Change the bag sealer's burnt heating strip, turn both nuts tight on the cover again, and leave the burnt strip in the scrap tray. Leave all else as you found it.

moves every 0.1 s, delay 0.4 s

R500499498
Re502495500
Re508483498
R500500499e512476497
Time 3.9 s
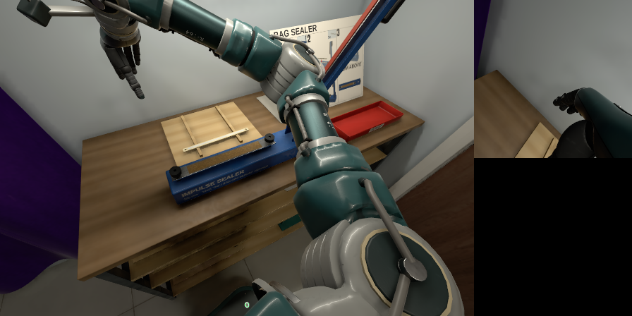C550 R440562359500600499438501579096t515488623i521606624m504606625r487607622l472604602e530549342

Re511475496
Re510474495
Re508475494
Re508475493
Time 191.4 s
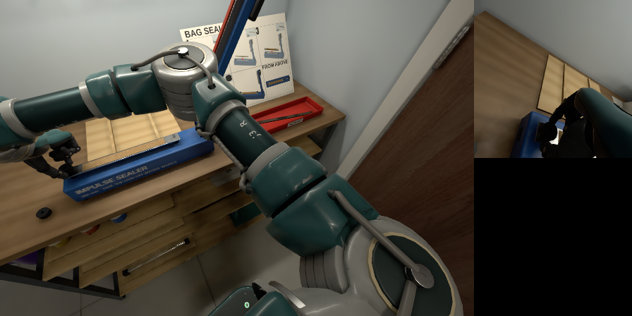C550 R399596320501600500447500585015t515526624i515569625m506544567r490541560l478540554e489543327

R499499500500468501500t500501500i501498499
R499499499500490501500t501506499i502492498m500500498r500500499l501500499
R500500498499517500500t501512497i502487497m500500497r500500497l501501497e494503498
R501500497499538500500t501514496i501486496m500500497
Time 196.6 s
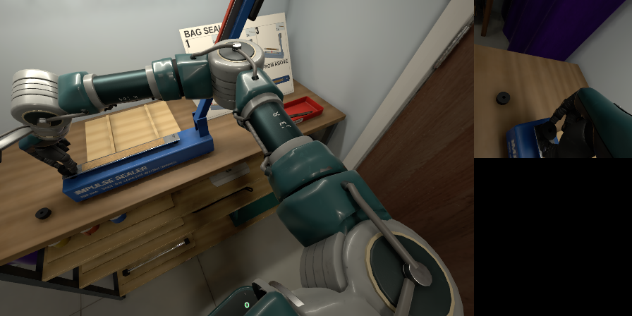C550 R399596321500600500403500524013t515528624i515569625m507544574r490540566l478539560e504545335

R500500499500505500500i502486496m500500497r500500497l501500497e498504500
R500500498500522500500i502485496m500500497r500500497l501501497e490506497
R500500498500540499500t502514496m500500497r500500497
R500500498500551500500m500500497r500500497l500500498
R500500498501556500500m500500497r500500497l500500498
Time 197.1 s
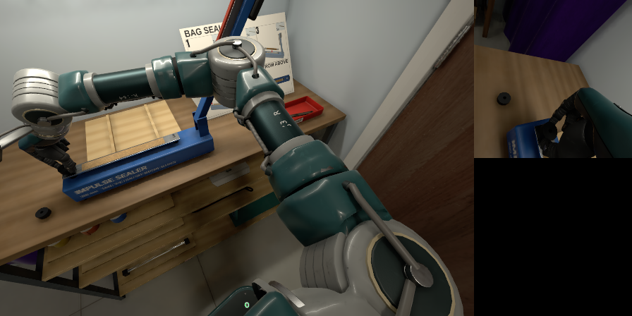C550 R399596321500600500403500524010t515530624i516565625m507544571r490540563l479539557e503545335

R500500498501558499500
R500500498500558499500m500500497r500501498l500501498
R500500498500558499500
R500500498501555499500t502511497i501489497
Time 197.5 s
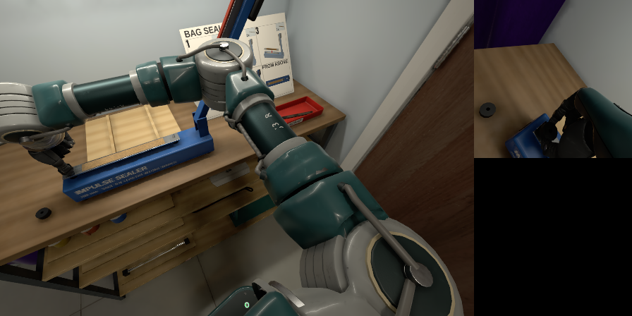C550 R399596321499600500441500581010t515530624i516565625m507544567r491540559l479539554e493543330

R500499498501534499500t501504499i501496499m500500501
R500500498500508500500t500499500i500501500r500499501l500499501
R501500499500480500500i500501500
R502499500500458500500t500498500i500501500m500500501
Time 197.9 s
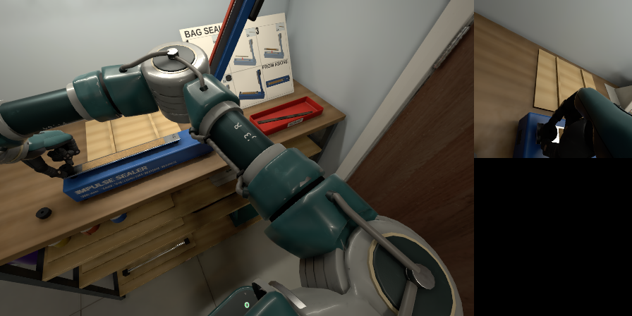C550 R399596320500600499510501600010t514529624i516565625m507544564r491541557l479540552e475544316

R502499501500447500500t500497500i500501500
R502499501500444500500t500498500
R500500500500444500500
R500500499500444500500t501501501i500497500m499500509r499501508l500500507
